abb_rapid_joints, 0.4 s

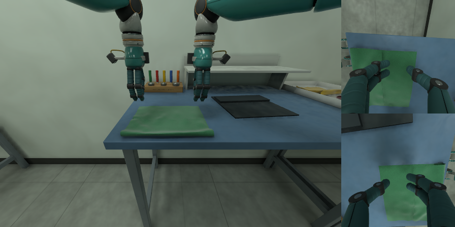R joints 89 29 -65 54 82 -91 -139, 592 -98 926, -1 0 -100, -100 -1 1, 35, tips 0 -27 146, 12 25 146, -12 25 147. L joints 98 34 -87 56 100 -81 -138, 591 109 928, 0 0 -100, 100 1 0, 35, tips 0 27 145, 12 -25 146, -12 -25 146. Torso joints 480. Base. Head 0 29. Camera 199 0 1061, 88 0 -48, 0 -100 0
T_ROB_R: MoveAbsJ [89.1,29.2,-65.4,53.6,82.2,-91.1,-139.0], vmax, fine, tool0;
T_ROB_R: g_MoveTo 34.9;
T_ROB_R: Set_thumb [0.0,-26.7,145.7];
T_ROB_R: Set_index [11.5,25.3,146.4];
T_ROB_R: Set_middle [-11.5,25.4,146.5];
T_ROB_L: MoveAbsJ [97.8,33.5,-86.7,56.0,100.5,-80.9,-138.3], vmax, fine, tool0;
T_ROB_L: g_MoveTo 34.9;
T_ROB_L: Set_thumb [0.0,26.6,145.2];
T_ROB_L: Set_index [11.5,-25.4,146.3];
T_ROB_L: Set_middle [-11.5,-25.4,146.4];
Set_torso [479.6];
Set_base [0.0,0.0,0.0];
Set_head [0.0,28.5];

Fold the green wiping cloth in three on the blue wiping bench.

T_ROB_R: MoveAbsJ [89.1,21.6,-66.3,37.5,80.7,-87.6,-147.6], vmax, fine, tool0;
T_ROB_R: g_MoveTo 36.1;
T_ROB_R: Set_thumb [0.0,-27.2,145.6];
T_ROB_R: Set_index [11.5,26.1,146.4];
T_ROB_R: Set_middle [-11.5,26.1,146.5];
T_ROB_L: MoveAbsJ [94.7,26.7,-86.3,42.6,99.6,-80.2,-145.6], vmax, fine, tool0;
T_ROB_L: g_MoveTo 36.1;
T_ROB_L: Set_thumb [0.0,27.1,145.2];
T_ROB_L: Set_index [11.5,-26.1,146.2];
T_ROB_L: Set_middle [-11.5,-26.1,146.4];
Set_base [0.1,-0.1,0.0];
